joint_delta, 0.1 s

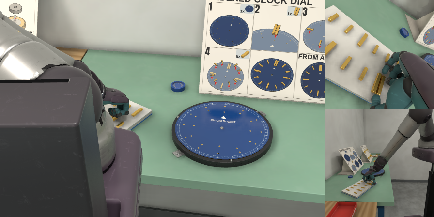R joints -50 77 -45 108 143 12 -66, 528 15 13, 0 0 -100, 81 -59 0, 30, tips 16 16 108, 16 77 109, 6 43 74, -10 40 66, -21 39 60. Torso joints 831. Base. Camera -539 -171 812, 82 3 -58, 2 -100 -2

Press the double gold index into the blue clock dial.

R501504503495500498503478t501512498i502489497m500500497r500500497l501500497 B500500500
